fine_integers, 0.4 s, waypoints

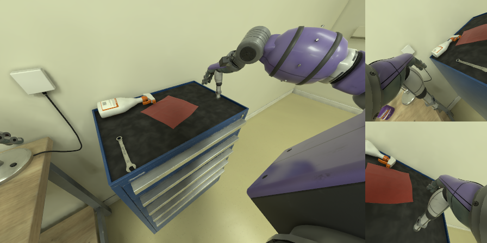R 492 -436 135, 14 0 -99, 97 -22 14, 96, tips 15 -12 123, 21 106 124, 4 106 125, -12 107 121. L 449 170 157, 25 -8 -97, -92 30 -26, 96, tips 15 13 123, 23 -104 125, 7 -106 125, -10 -40 66. Camera 153 -49 370, 63 -44 -65, -57 -82 0
49158,-43569,13494,23800,19002,1635,9600,1494,-1229,12292,2122,10612,12407,391,10600,12537,-1249,10683,12136,44944,17025,15697,-17432,24061,-3198,9600,1471,1262,12276,2350,-10386,12495,674,-10586,12516,-983,-4011,6630

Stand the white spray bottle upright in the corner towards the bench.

50729,-37809,10672,22836,20077,1776,9600,1505,-1244,12330,2117,10612,12417,394,10617,12535,-1243,10663,12133,44961,17035,15697,-17431,24058,-3190,9600,1477,1204,12314,2359,-10551,12400,669,-10601,12514,-985,-4010,6638
